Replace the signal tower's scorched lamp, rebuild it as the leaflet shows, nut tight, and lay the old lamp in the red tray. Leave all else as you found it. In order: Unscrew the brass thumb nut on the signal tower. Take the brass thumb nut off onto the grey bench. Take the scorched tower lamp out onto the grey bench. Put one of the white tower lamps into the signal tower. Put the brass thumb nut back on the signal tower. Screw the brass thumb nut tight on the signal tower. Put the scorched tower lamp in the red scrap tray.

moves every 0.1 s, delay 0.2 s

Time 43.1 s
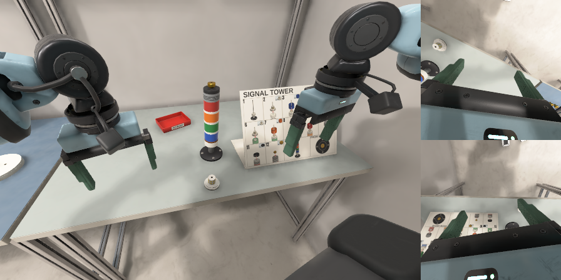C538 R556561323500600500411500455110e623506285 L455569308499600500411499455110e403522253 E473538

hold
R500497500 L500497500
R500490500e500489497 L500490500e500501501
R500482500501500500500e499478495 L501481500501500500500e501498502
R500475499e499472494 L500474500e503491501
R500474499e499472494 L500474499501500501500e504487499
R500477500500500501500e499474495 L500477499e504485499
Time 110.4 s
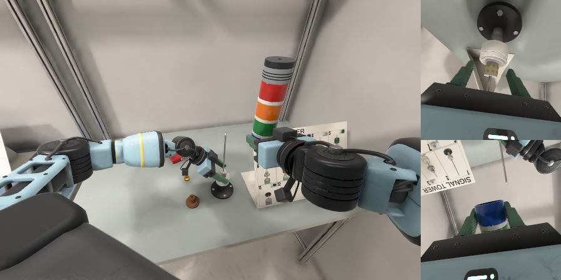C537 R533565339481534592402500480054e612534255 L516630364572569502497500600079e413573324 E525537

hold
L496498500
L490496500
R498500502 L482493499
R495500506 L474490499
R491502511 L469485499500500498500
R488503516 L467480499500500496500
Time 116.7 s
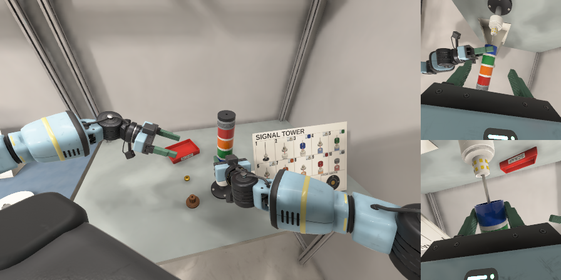C537 R513610367481534592402500480054e582567273 L472592363591541503497500600080e376558301 E525537

hold
hold
hold
R501500500
R501501501
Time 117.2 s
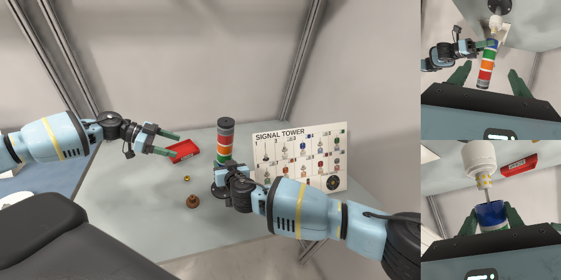C537 R513615367481535592402500480054e581571272 L472592363591541503497500600080e376558301 E525537

R501502501
R501503501e498499501
R501503501
R501503501
R501503501
R501503501
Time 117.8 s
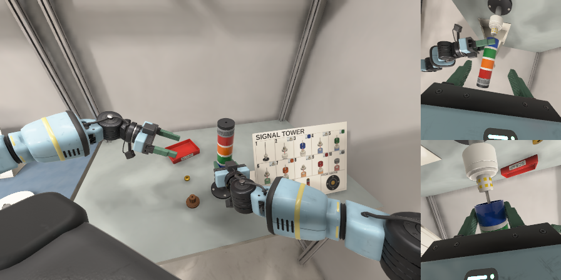C537 R513617367481534592402500480054e581571272 L472592363591541503497500600080e376558301 E525537

hold
hold
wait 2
R501499501
R501497501
R500495500
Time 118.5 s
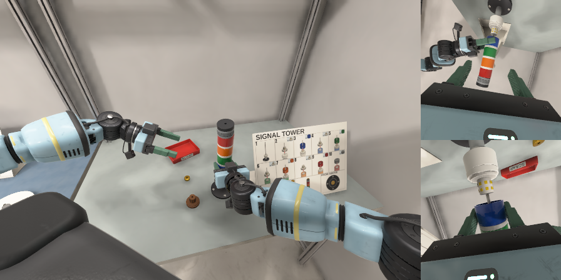C537 R513618367481534592402500480054e580572272 L472592363591541503497500600080e376558301 E525537

R500495500
hold
R500498500499500501500
hold
hold
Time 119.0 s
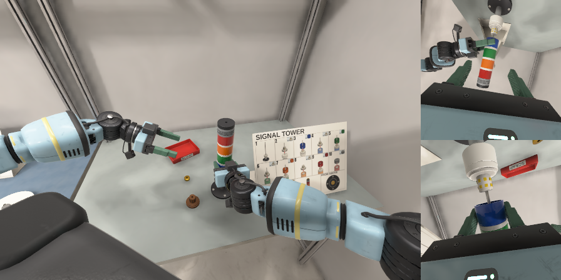C537 R513617367481535592402500480054e581571272 L472592363591541503497500600080e376558301 E525537

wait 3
R500500501499500500500
hold
R500501501
hold
R500503501
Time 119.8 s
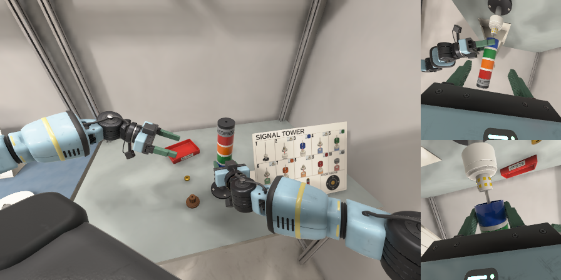C537 R513616367481536591402499480054e581571272 L472592363591541503497500600080e376558301 E525537

R500504501
R501504501
hold
R501502501
hold
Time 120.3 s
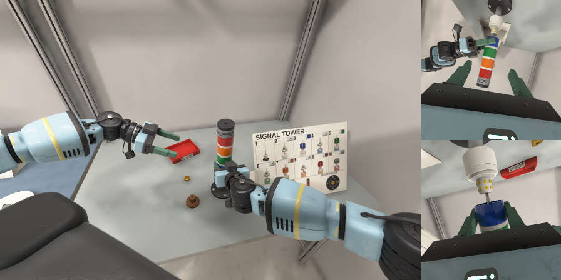C537 R513618367481536591402499480054e580572272 L472592363591541503497500600080e376558301 E525537

hold
hold
L504498501
R500500500 L510494501
R500498500 L519489501
R500497500501500500500 L527485501
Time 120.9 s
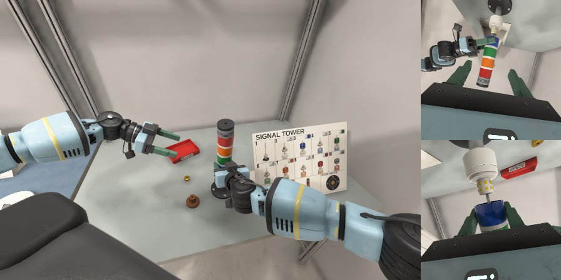C537 R513618367481536591402499480054e580572272 L473592363591541503497500600080e376558301 E525537

R500496500 L534481501
R500497499501500500500 L539479501
L540478501
R500499499 L540479501
R500499500 L537482501500500499500e522496519
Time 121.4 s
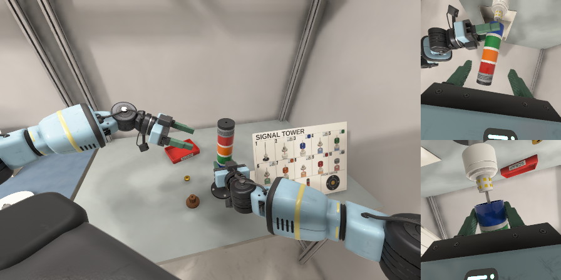C537 R513617367481534592402500480054e581572272 L488584363591541503497500600080e383560308 E525537

L533486501
L528492501
L525497500
L522499500
L519499501
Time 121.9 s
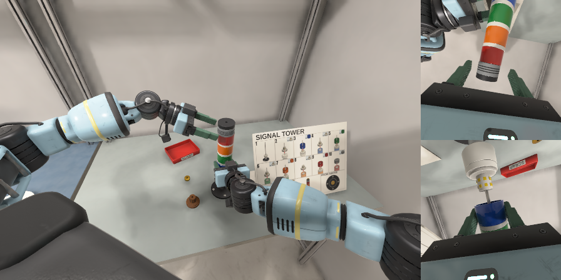C537 R513617367481534592402499480054e581572272 L507576364591540503497500600080e394559318 E525537

L513500501
L508500500
hold
hold
hold
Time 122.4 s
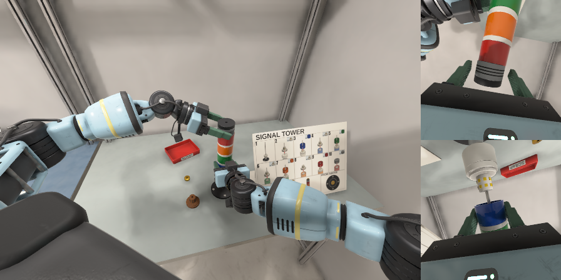C537 R513617367481534592402499480054e581572272 L516575364591540503497500600080e400560322 E525537

L500500500500500500460
L500500500500500500460
L500500500500500500460
L500500499500500500460
L500500500500500500490
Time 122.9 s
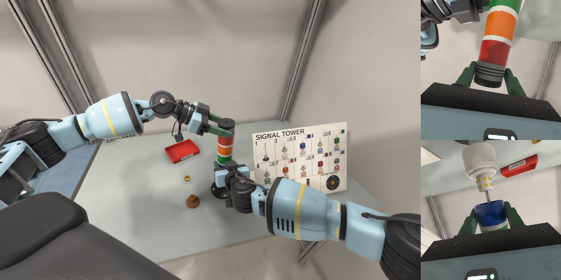C537 R513617367481535592402499480054e581572272 L516575364591540503497500600056e401560322 E525537

L500500500500500500490
L500500500500500500490
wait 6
R500500500 L501501500
R500501500 L501502500
R500502500 L501503500
R500503500 L501503500
R500503500 L500504499
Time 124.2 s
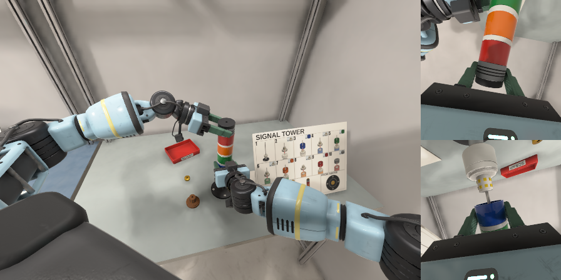C537 R513617367481535592402499480054e581572272 L516576364591540503497500600055e401560322 E525537

R500502499 L500503499
R500501500 L500502500
R500500500
hold
hold
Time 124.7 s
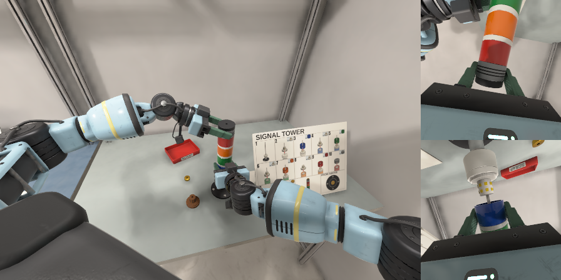C537 R513619367481535592402499480054e580573271 L516577364591540503497500600055e401560322 E525537

hold
L500500500500500500525
hold
hold
hold
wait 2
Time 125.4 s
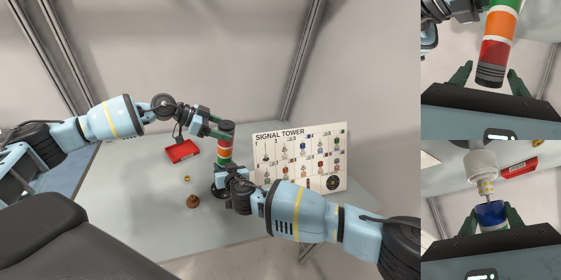C537 R513619367481534592402499480054e580573271 L516577364591541503497500600080e401560322 E525537

hold
L496500499
L490500499
L480500499
L473501499
R500500500 L468505499
R500501500 L466511499
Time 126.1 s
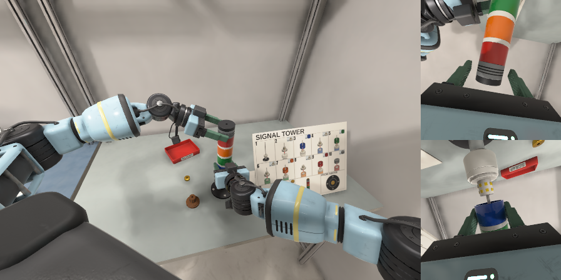C537 R513619367481534592402499480054e580573271 L512577364591541503497500600080e397560320 E525537

R500503500e499499502 L464518499
R500505500 L463524498
R500506500 L461528498
R500506500 L460528499
R500508499 L462528499
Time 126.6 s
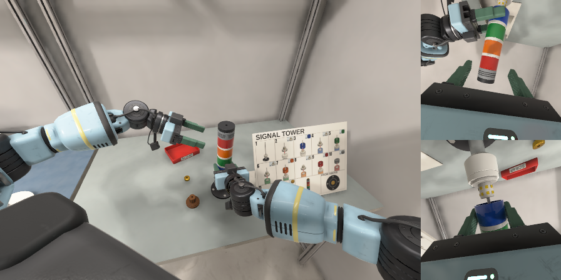C537 R513620367481535592402499480054e580573271 L493585363591541503497500600080e385561311 E525537

R500508500 L466526499
R500508500 L474519499
R500506500 L483512499
R500505500 L491507500
R500504500 L497503500
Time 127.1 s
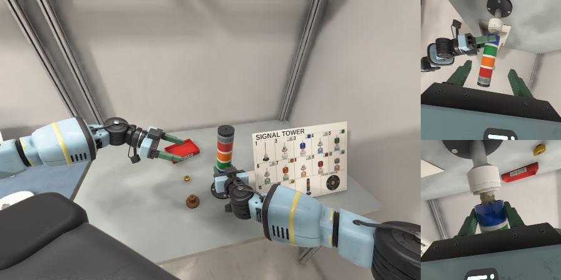C537 R513624367481534592402500480054e579577271 L475598363592540503497500600080e377561302 E525537

hold
hold
hold
R500501500
R500502500
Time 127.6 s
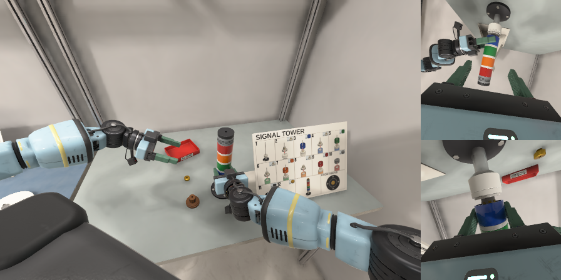C537 R513626367481534592402499480054e578578270 L472600363592540503497500600080e376561301 E525537

R500503499
R500504499 L500500500500500501470
R500504500 L500504501500500503500
R500504500 L501508503500500506500
R500504500 L502516505500500511500
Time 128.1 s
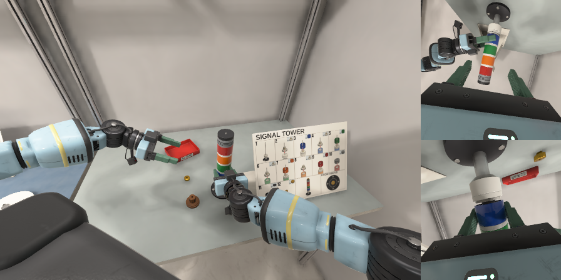C537 R513628367481534592402499480054e578579270 L472600363591541503497500600073e376561301 E525537

R500504500 L502523507500500517500
L502531509499500522500
L502534511499500525500
R500500500500500499500 L502535511499500526500
L501534512499500526500
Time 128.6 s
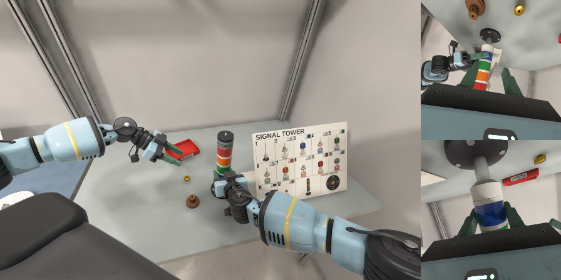C537 R513630367481534592402499480054e577581270 L473612366576565502497500600050e381562306 E525537

L500534511499500526500
L500534511500500526500e534501524
L500533512500500526500
L500531512500500526500
L499528509500500523500
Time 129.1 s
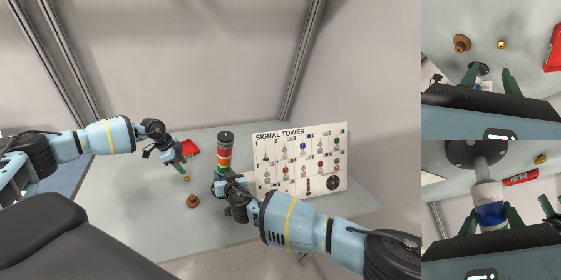C537 R513630367481534592402500480054e577581270 L473630372537593501497500600050e397564319 E525537

L499524508500500520500
L499517506500500514500
L501510504500500509500
hold
hold
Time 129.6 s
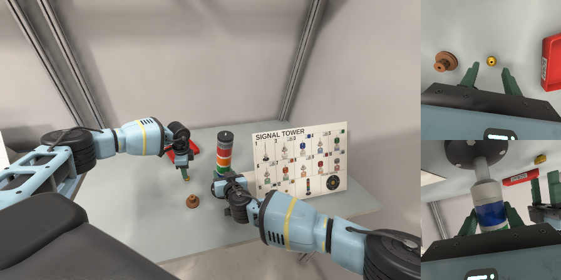C537 R513630367481534592402500480054e577581270 L473643377503600500497500600050e416567327 E525537

hold
hold
R500501500500500500535 L500503500500500500490
L500505500
L500509499
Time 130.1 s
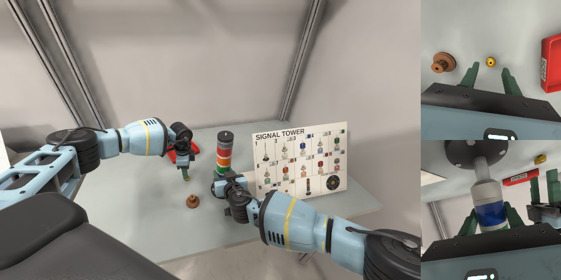C537 R513630367481534592402500480054e577581270 L473643377500600500497500600047e418567328 E525537

L500512499
L500516499
L500517500
L500515500
L501511499
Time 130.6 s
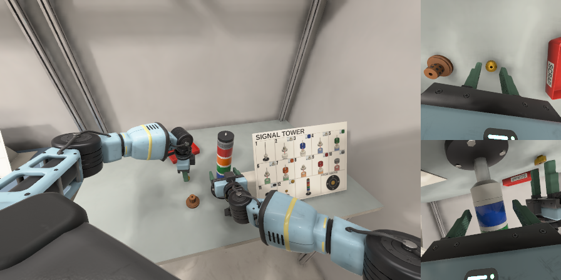C537 R513630367481534592402500480089e577581270 L473650377500600500497500600040e419570327 E525537

L500507499
L500503500
hold
hold
L500500500500500500460
hold
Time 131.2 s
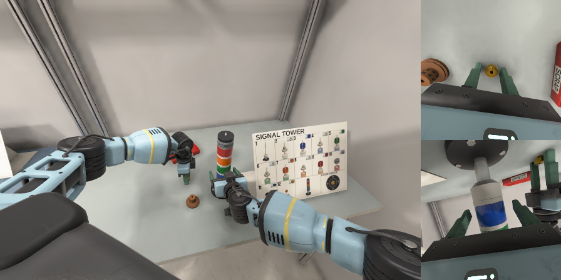C537 R513630367481534592402500480089e577581270 L473654377500600500497500600040e421572327 E525537

hold
hold
hold
hold
R501500495e504497500 L500495500
R502500490e508497499 L500488500
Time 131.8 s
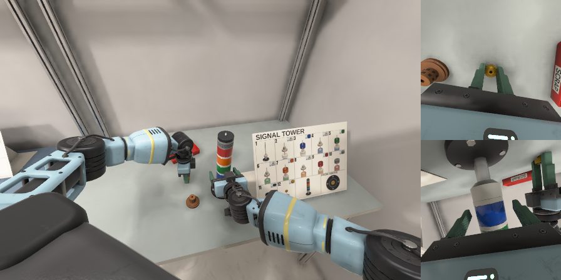C537 R513630367481534592402500480089e577581270 L473654377500600500497500600025e421572327 E525537

R505499481e515499495 L500479500
R506500473e520501492 L501473499
R507497468e523500491 L502468499499501500500
R506492468e524497491 L503466499
R505481474e521490494 L505459499500501500500
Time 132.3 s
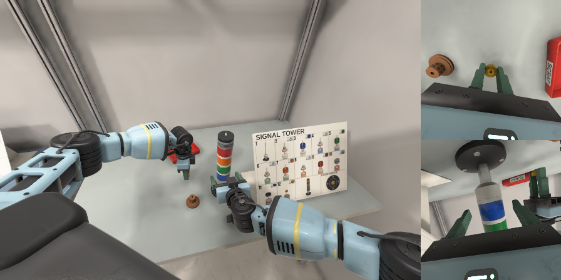C537 R515630359481534592402500480089e583580268 L473646377500600501497499600025e418569327 E525537

R504471481e518483498 L505453499500502500500
R503462487e516477501 L505449499500502500500
R502457491e513474502 L505450498500502501500
R502454493e512470502 L506449498500502501500
R502454493e510470502 L506450498499502500500
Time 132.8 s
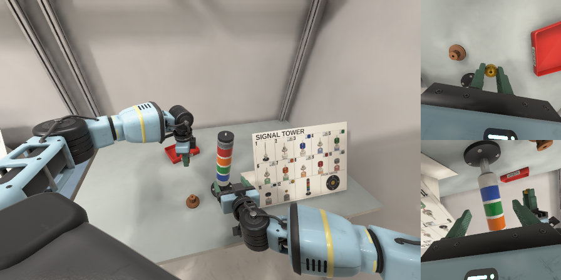C537 R517618346481534592402500480089e594574265 L476623376501600500500500600025e416559328 E525537

R502455493e509470501 L505451498499502500500
R501454493e508470500 L505449499500502500500
R502458493e507471499 L506448499500502500500
R501465493e505476499 L506451498500502500500
R501473496e503482499 L509453498500502500500
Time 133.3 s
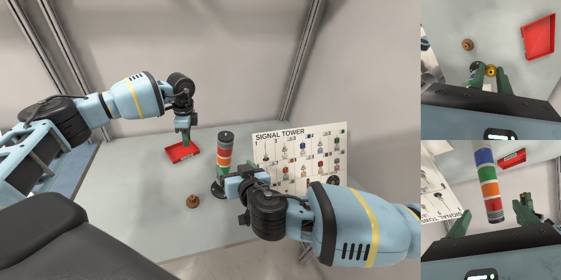C537 R518593342481534592402500480089e599558266 L479595375500600500504500600025e417548329 E525537

R501483498e502488499 L512458497500502500500
R501492499 L520469494500502500500
L528479491500502500500
L536489488500502501500
L542496486500502500500
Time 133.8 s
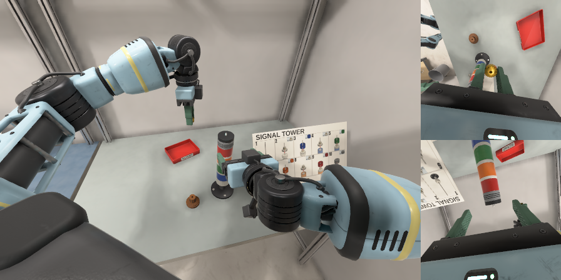C537 R519581340481534592402500480089e601549265 L485573373501600500507500600025e424538331 E525537

L543500486
L541501487500501500500
L534500489500501500500
L526500492
L515500495
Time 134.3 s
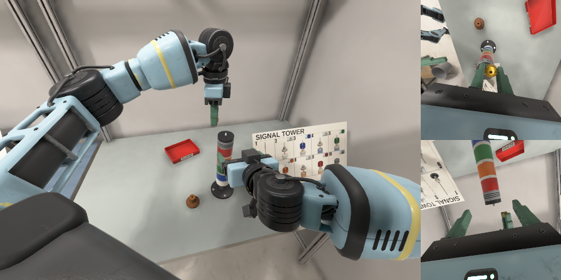C537 R519581340481534592402500480089e601549265 L506570366500600500510500599025e440535332 E525537

L507500498
hold
L500500500
hold
hold
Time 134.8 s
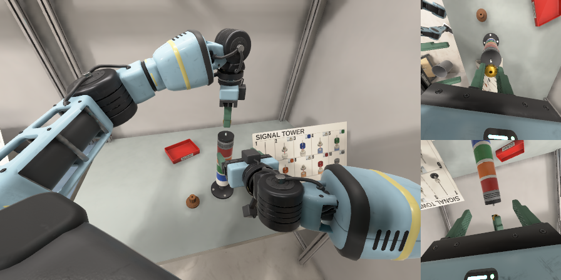C537 R519581340481534592402500480089e601549265 L514570364500600500511500599025e447535332 E525537

L500501500
L500503500
L499507500
L499510500
L499511500
L500511500
L500511500
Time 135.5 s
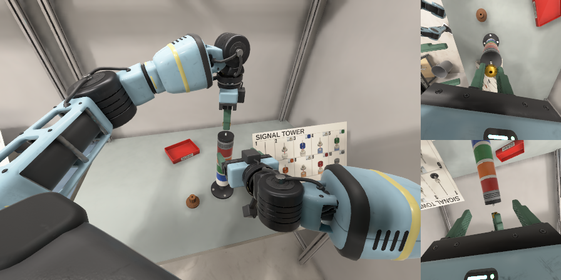C537 R519581340481534592402500480089e601549265 L513573364500600500511500599025e446536332 E525537

L500510500
L500508500
L500506500
L500504500
L499503500
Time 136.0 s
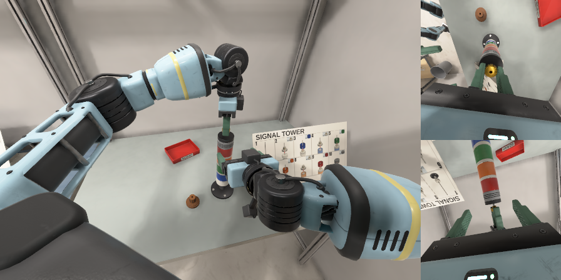C537 R519581340481534592402500480089e601549265 L513578364500600500511500599025e445539332 E525537

hold
hold
hold
L499502500500514500500
L499502500500530500500
L499502500500544500500
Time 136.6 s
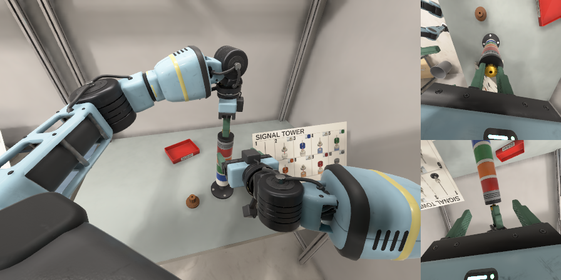C537 R519581340481534592402500480089e601549265 L513579364500600500511500599025e445540333 E525537

L499502500500553500500
L499502500501557500500
L499502500501557500500e498498500
L499502500501558500500
L499502500501558500500
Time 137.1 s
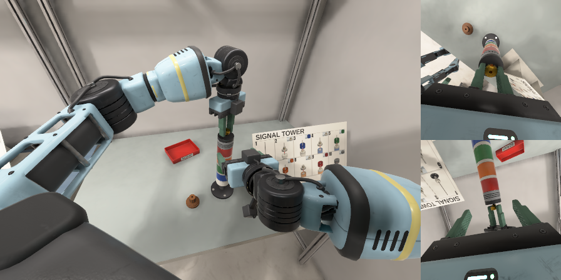C537 R519581340481534592402500480089e601549265 L513579364500600500579500562025e445540333 E525537

L499502500500559500500
L499502500500558500500
L499502500500557500500
L499502500500558500500
L499502500500559500500
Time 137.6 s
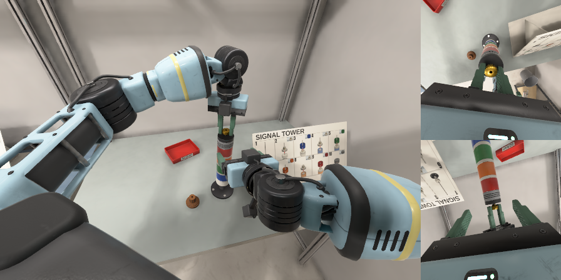C537 R519581340481534592402500480089e601549265 L513579364500600500592500461025e445540333 E525537

L499502500500558500500
L499502500500558500500
L499502500500557500500
L499502500500558499500
L499502500500558499500
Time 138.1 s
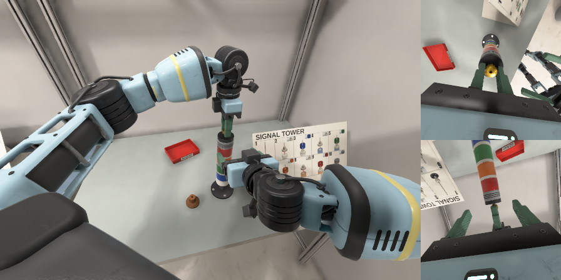C537 R519581340481534592402500480089e601549265 L513579364500600500510500401025e445540333 E525537

L499502500501558500500
L499502500501558500500
L499502500501558500500
L499502500500558500500
L499502500500558500500
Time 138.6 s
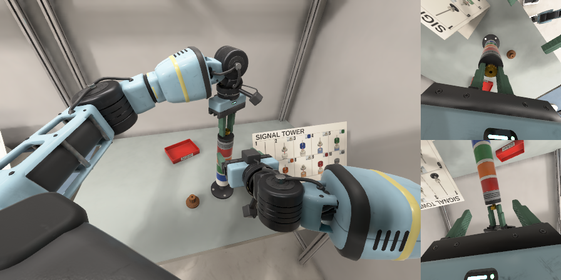C537 R519581340481534592402500480089e601549265 L513579364500600500418500443025e445541333 E525537

L499502500500558500500
L499502500500557500500
L499502500500550500500
L499502500500538500510
L499502500500511500500
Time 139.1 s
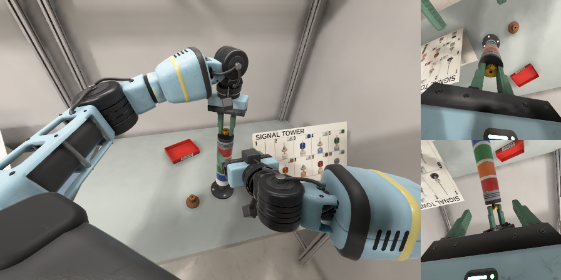C537 R519581340481534592402500480089e601549265 L513579364500600500410500544025e445541333 E525537

L500501500500481500500e497497499
L500500500500460500500
L500499500500448500500
L500500500500444500500
L500500500500443500500
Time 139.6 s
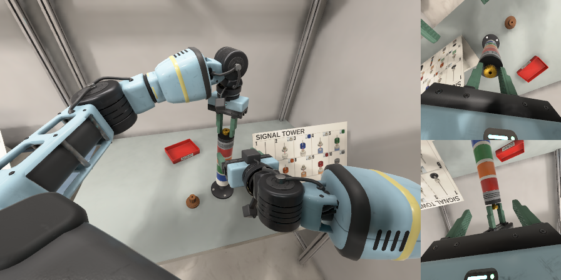C537 R519580340481534592402500480089e601549265 L513580364500600500410500544035e445541332 E525537

L500501500500442500500
L500501500500443500500
L500500500500443500500
L500500500500443500500
L500500500500443500500
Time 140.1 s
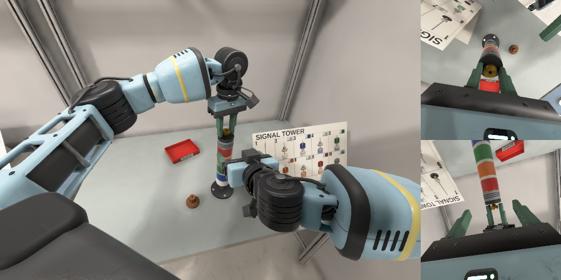C537 R519581340481534592402500480089e601549265 L513580364500600500418500443035e445541333 E525537

L500500500500443500500
L500500500500443500500
L500500500500443500500
L500500500500443499500e499497500
L500500500500442499500
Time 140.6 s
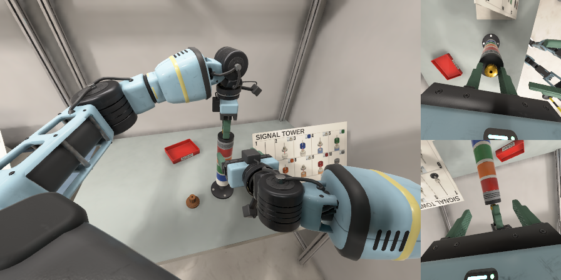C537 R519581340481534592402500480089e601549265 L513580364499600500509500400035e445541333 E525537

L500500500499442500500
L500501500499442500500
L501500500500443500500
L500500500500444500500
L500500499499443500500
